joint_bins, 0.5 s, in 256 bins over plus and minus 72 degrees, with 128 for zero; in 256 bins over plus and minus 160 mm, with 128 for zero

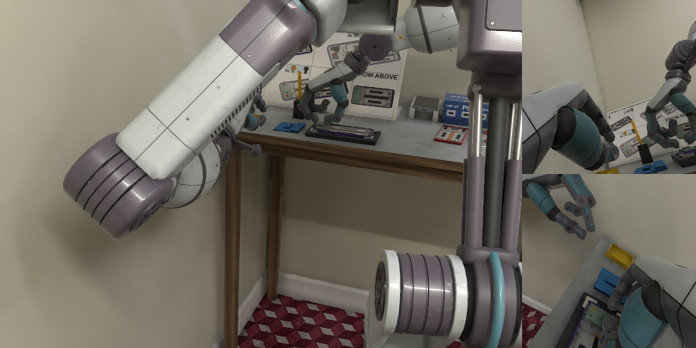R joints 112 11 -111 94 -104 32 -165, 617 255 846, -1 0 -100, 23 97 0, 3, tips 24 41 133, 27 74 135, 9 54 93. L joints -15 36 15 118 24 24 27, 519 406 887, 88 -31 -36, -41 -10 -91, 0, tips 22 -45 154, 25 -71 155, 9 -55 93. Torso joints 464. Base. Camera -817 214 1254, 92 13 -37, 15 -99 3

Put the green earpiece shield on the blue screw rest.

127 128 128 127 127 128 128 4 128 129 128 128 128 128 128 128 128 128 128 128 128 128 128 128 1 128 128 128 128 128 128 128 128 128 128 128 128 128
